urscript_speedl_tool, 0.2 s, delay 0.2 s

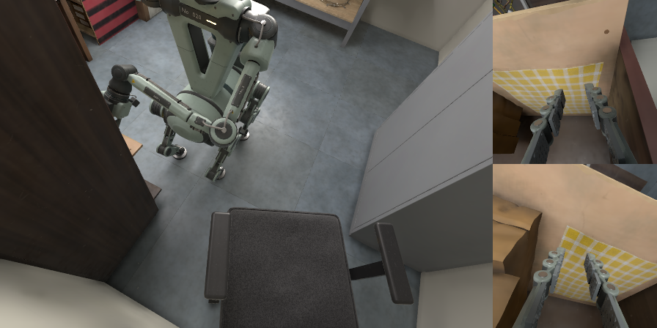R -583 744 573, -12 91 -40, 96 0 -29, 34. L -387 740 490, -40 79 -47, 88 18 -44, 34. Camera 1373, 12 86 50, 99 -14 0

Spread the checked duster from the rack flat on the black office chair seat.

speedl(in_tool([0.000, 0.000, 0.000, 0.00, 0.00, 0.00]), a=5) # right
rq_move(181) # right
speedl(in_tool([-0.022, 0.030, 0.036, -0.30, 0.19, 0.05]), a=5) # left
rq_move(180) # left
